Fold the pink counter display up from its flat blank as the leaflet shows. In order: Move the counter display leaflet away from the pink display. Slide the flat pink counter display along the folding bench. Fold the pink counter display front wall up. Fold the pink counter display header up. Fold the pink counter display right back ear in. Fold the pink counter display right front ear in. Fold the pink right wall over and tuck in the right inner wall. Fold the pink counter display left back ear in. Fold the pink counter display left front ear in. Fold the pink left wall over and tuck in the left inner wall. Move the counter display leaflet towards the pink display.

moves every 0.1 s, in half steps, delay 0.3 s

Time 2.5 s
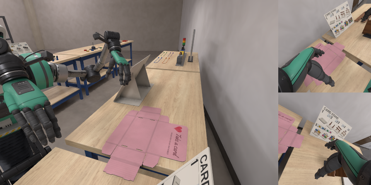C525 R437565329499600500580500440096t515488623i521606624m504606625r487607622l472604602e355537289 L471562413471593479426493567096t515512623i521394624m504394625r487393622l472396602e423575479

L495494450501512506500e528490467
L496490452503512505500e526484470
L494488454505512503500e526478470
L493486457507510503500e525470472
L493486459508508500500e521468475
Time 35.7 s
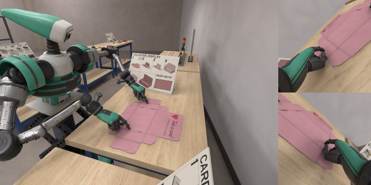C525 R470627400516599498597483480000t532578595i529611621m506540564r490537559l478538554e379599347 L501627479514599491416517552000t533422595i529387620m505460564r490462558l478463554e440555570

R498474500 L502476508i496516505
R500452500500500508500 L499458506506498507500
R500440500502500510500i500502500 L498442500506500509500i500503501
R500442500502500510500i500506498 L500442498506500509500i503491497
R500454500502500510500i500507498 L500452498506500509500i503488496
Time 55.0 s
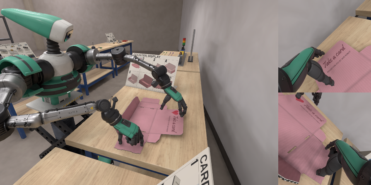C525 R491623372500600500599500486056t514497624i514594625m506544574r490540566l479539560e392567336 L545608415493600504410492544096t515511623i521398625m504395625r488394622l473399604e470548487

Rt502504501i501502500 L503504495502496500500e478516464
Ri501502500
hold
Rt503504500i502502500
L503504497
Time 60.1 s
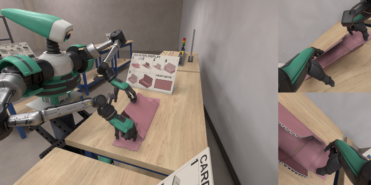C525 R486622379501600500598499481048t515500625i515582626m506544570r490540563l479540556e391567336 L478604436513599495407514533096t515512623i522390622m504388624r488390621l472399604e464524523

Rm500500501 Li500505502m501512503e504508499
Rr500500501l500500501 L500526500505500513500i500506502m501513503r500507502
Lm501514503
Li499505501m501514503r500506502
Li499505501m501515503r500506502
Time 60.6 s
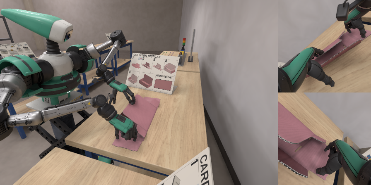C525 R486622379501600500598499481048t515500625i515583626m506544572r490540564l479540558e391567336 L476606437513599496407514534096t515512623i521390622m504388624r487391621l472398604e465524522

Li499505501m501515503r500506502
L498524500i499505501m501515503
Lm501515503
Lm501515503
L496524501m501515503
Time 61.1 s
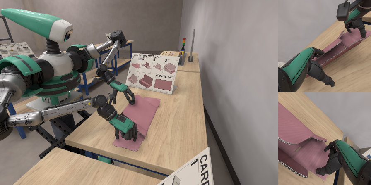C525 R486622379501600500598499481048t515500625i515583626m506544573r490541565l478540559e391567336 L476606436512599496407513533096t515512623i521392623m504391624r487393622l472398604e465524522

L490526500504498511500m501515502
L488528501i500502500m501515502
Rt500501500 L494526501504498509500i500501500r500502500
Ri500505500 L498524500i500500499
Li500499499r500500499
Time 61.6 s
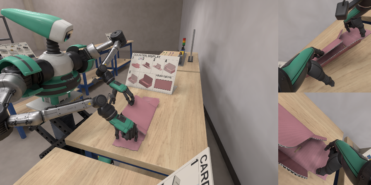C525 R486622379501600500598499482052t515499625i515588626m506544573r490541565l478540559e391567336 L475607437511599496406512533096t515512623i521395624m504394625r487396623l472398604e465525521

Rt500501500 Li500498499r500499499
hold
Li500497498r500498500
Lr500498500
Li500496498r500498500
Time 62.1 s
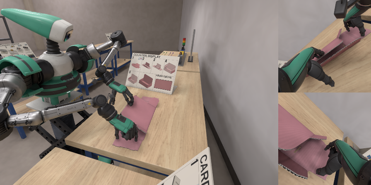C525 R486622379501600500598499482052t515499624i515589626m506544573r490541565l478540559e391567336 L474608437511599496406512532096t515512623i521395624m504394625r487396622l472398603e465525521

hold
Lm500512502
Li499496498
Li499495497
hold
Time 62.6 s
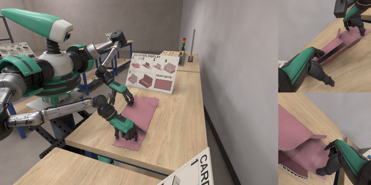C525 R486622379501600500598499482052t515499624i515589626m506544573r490541565l478540559e391567336 L474608437511599496406511532096t515512623i521394624m504394625r487393622l472398603e466525521

Li500495497
Li501499500
Li501501500
Lm500511502
Li500501500
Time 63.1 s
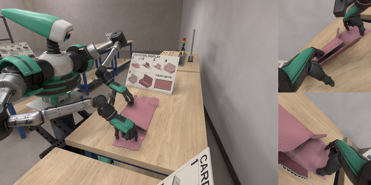C525 R486622379501600500598499482052t515499624i515588626m506544573r490541565l478540559e391567336 L474609437510599497406511532096t515512623i520393623m504395625r487393622l472397603e466525521

Lm499510502
hold
Lm499509501
hold
Lm500508501
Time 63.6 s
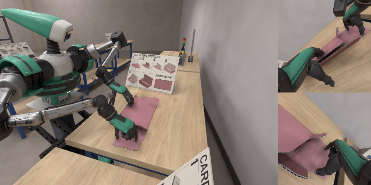C525 R486622379501600500598499482052t515499624i515588626m506544573r490541565l478540559e391567336 L474609437509600497406510532096t515512623i521394624m504396626r487393622l472397603e466525521

Lm500507501
Lm500506501
hold
Lm500505501
hold
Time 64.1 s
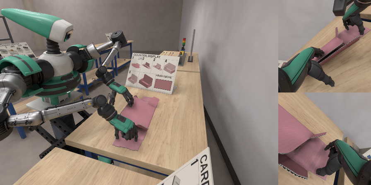C525 R486622379501600500598499482052t515499624i515588627m506544573r490541565l478540559e391567336 L474609437509600497406509532096t515512623i521394624m504396626r487393622l472397603e466525521

Lm499504500
hold
Lm499503500
hold
hold
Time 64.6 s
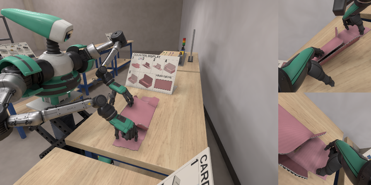C525 R486622379501600500598499482052t515499624i515588627m506544573r490541565l478540559e391567336 L474610437509600497406509532096t515512623i521394624m504396626r487393622l472397603e466526521

L513494495m500503500
L528470490500500498500m500502500
L545448482499500494500e488478511
L560438477498500492500m500500501e487478507
L576440471498500492500m500499501e490482502
L585450469m500499500e495490497
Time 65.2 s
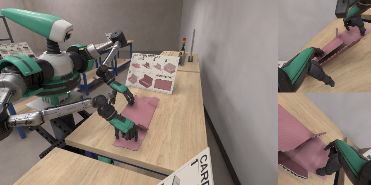C525 R486622379501600500598499482052t515499624i515588627m506544573r490541565l478540559e391567336 L477605436510599497406511532096t515512623i521394624m504397625r487393622l472397603e464523522

L589460468500500502500m500498500e501498487
L591470468502500508500e506504482
L589482468502500510500m500498500e511510473
L576494473502500510500e511512467
L561492479502500508500
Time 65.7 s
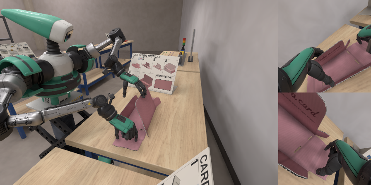C525 R486622379501600500598499482052t515499624i515588627m506544573r490541565l478540559e391567336 L495591430514599496406514532096t515512623i521394624m504395626r487393622l472397603e463521521

L543474482501500504500
L514460497503502503500
L474456520504504507500
L445464539504506511500
L430476546505510513500e478482558
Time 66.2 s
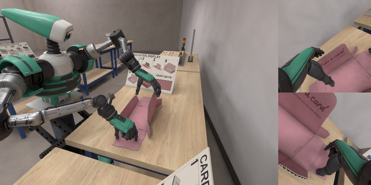C525 R486622379501600500598499482052t515499624i515588627m506544573r490541565l478540559e391567336 L512585424506600498406506532096t515512623i521394624m504394626r487393622l472397603e465523515

L432502543505510513500e481490553
L446538534504508511500e490506541
L466570522504504509500
L490592508
L502592500
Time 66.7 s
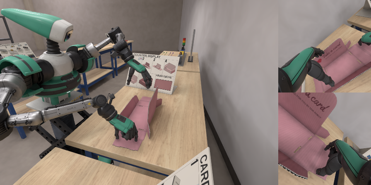C525 R486622379501600500598499482052t515499624i515588627m506544573r490541565l478540559e391567336 L495578435497600501408496539096t515512623i521394624m504394626r487393622l472397603e460519529

L505578497e514520489
L505552495
L505524495
hold
hold
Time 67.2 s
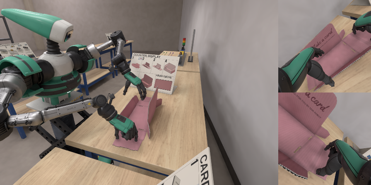C525 R486622379501600500598499482052t515499624i515588627m506544573r490541565l478540559e391567336 L492599438494600503409493540096t515512623i521394624m504394626r487393622l472397603e464526528

hold
hold
L507504496
L511506494
hold
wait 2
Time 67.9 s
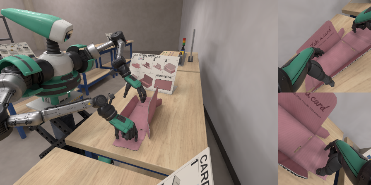C525 R486622379501600500598499482052t515499624i515588627m506544573r490541565l478540559e391567336 L492600437494600503409493540096t515512623i521394624m504394626r487393622l472397603e464526528

L502528500
L498554500502498500500
L498568500502496500500
L498568500500496500500e511520485
L496562501
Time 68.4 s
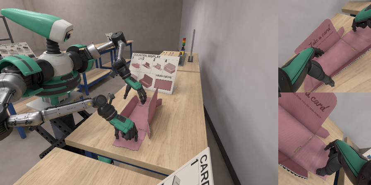C525 R486622379501600500598499482052t515499624i515588627m506544573r490541565l478540559e391567336 L492604438494600503409493540096t515512623i521394624m504394626r487393622l472397603e465527528

L498552498500498502500
L502542498
L503534497
L503530497500500500500
L504532499500502502500
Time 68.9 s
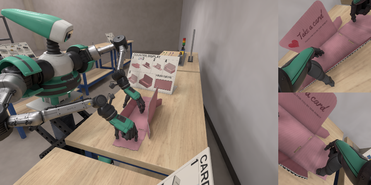C525 R486622379501600500598499482052t515499624i515588627m506544573r490541565l478540559e391567336 L490620438493600503408493537096t515512623i521394624m504394626r487393622l472397603e468534524

L506532507503516503500
L507530515504532507500
L512528520504538509500t500499500m502498501e493526544
Ri500504499 L512528520504540509500e493526542
Rt500498500i500505499m500500501 L514526519506540509500m503498502e492530541
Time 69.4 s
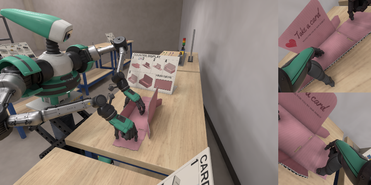C525 R486622379501600500598499482051t515501624i515590626m506544573r490541565l478540559e391567336 L490622439498600502411497545096t515513623i521394624m502395624r487393622l472397603e468535525

Rt500498500i500506499r500500501l501500501 L514526517506540511500e493524532
Rt500493500i500510499m500500502 L516526517506540511500
R499536494t500497500i500506499m500500501 L518526517506540509500m503498503e495514515
R500510492t500492500i500508499 L517528515506540509500
R502478489500498498500t500493499i500502500 L515528513506538511500
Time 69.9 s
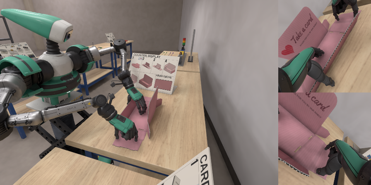C525 R486622379500600500598500482051t515500624i515591626m506544573r490540565l479539559e391567336 L493622444500600503432497573096t516512623i521394624m503394624r487393622l472397603e466541537

R509436486499496496500t500490498i500504500 L508528510508524510500
R515410486500496498500t500497499i500501500e499466496 L501528506m501496502
R520424489500492500500t500498500i500503500e508466500 L499528504510504508500m501495502
R524448489498488502500t500501501i500500501 Lm501495501
R528472490497478507500t500499500i500501500 Lt499499500m501494501
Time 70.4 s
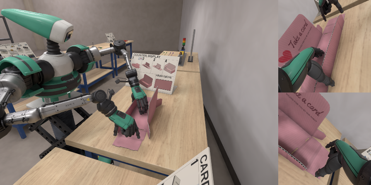C525 R486613377500600500599500483067t515490624i515602625m506543574r490541566l479540559e390565335 L497622446501600502455498589096t516512623i521394624m505396625r487393622l472397603e463542543

R530484489498470511500 Lt499498500
R532490489498466511500 Lt499498500m500494500
R532494489498464511500 Lt499497500
R534498487498464511500i500501500
R536500486498466511500 Lm500493500
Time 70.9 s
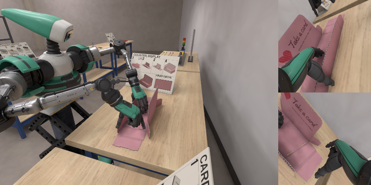C525 R493601374494600498600506505070t515489623i515604624m506543574r490541566l479540559e396559337 L497622447501600502456499590096t515510623i521394624m505395626r487393622l472397603e463542543

R538500488498466511500t500499500 Lt500498501
R536498488498466511500i500501500
R536498488498466511500 Lm500493500
R534500488498468509500
R523502493499480504500 Lt500499500m500493500
